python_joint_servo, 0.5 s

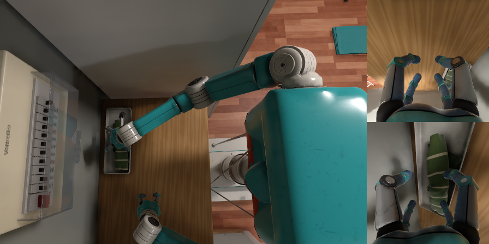R joints 43 8 -27 59 12 -70 -102, 615 -154 81, 45 -2 -89, -62 71 -33, 84, tips 0 -48 123, 48 0 123, 0 49 123, -48 0 123. L joints 31 10 -24 85 34 -93 -101, 478 99 101, 10 -29 -95, 73 67 -13, 44, tips 0 29 123, 29 0 123, 0 -29 123, -29 0 123. Torso joints 560. Base. Camera 337 -31 1111, -1 -18 -98, -100 5 0
right.servo_j([0.748, 0.146, -0.473, 1.030, 0.217, -1.215, -1.784])
right.gripper.move(0.084)
right.move_thumb(0.000, -0.048, 0.123)
right.move_index(0.048, 0.000, 0.123)
right.move_middle(0.000, 0.049, 0.123)
right.move_ring(-0.048, 0.000, 0.123)
left.servo_j([0.544, 0.175, -0.418, 1.479, 0.595, -1.617, -1.766])
left.gripper.move(0.044)
left.move_thumb(0.000, 0.029, 0.123)
left.move_index(0.029, 0.000, 0.123)
left.move_middle(0.000, -0.029, 0.123)
left.move_ring(-0.029, 0.000, 0.123)
torso.move(0.560)
base.move(0.000, 0.000, 0.000)

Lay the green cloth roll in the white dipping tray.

right.servo_j([0.587, 0.052, -0.412, 1.315, 0.078, -1.425, -1.871])
right.move_thumb(0.000, -0.049, 0.123)
right.move_middle(0.000, 0.050, 0.123)
right.move_ring(-0.049, 0.000, 0.123)
left.servo_j([0.545, 0.176, -0.417, 1.482, 0.595, -1.619, -1.764])
left.move_thumb(0.000, 0.028, 0.123)
left.move_index(0.030, 0.000, 0.123)
left.move_middle(0.000, -0.030, 0.123)
torso.move(0.559)
